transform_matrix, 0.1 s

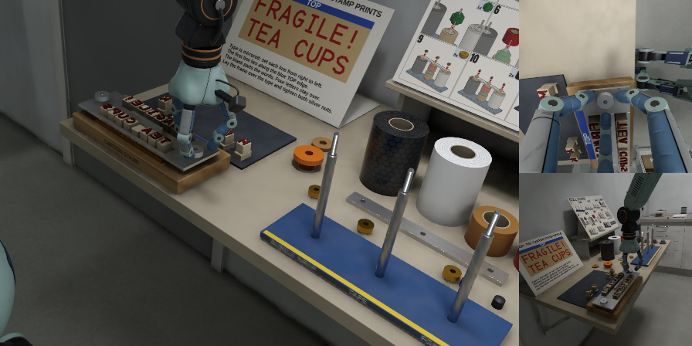R 362 -99 71, 0 0 -100, -82 58 0, 36, tips 0 -26 146, 22 13 146, -22 13 146. Base. Camera -232 -695 589, 66 50 -56, 66 -74 11
matrix: -0.576 -0.817 -0.002 0.362 -0.817 0.576 0.001 -0.099 0.001 0.002 -1.000 0.071; gripper: 0.036; thumb: 0.000 -0.026 0.146; index: 0.022 0.013 0.146; middle: -0.022 0.013 0.146
base: 0.000 0.000 0.000

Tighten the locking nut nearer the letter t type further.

matrix: -0.576 -0.817 -0.002 0.362 -0.817 0.576 0.000 -0.099 0.001 0.002 -1.000 0.066
